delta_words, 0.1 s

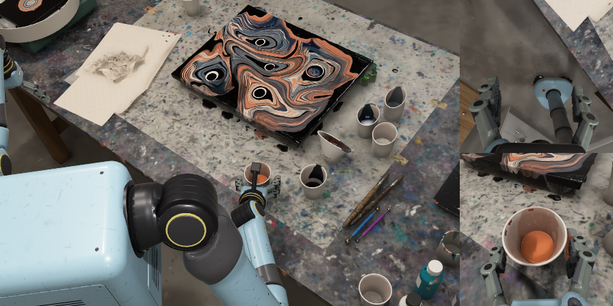R -64 1288 830, 10 57 82, 99 4 -15, 88. L -692 1079 991, 0 100 0, 100 0 9, 104. Camera 2124, -9 81 58, 99 11 0

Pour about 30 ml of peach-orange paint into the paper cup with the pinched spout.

R left 2 up 20 near 23 tipaway 0 open 2 L right 0
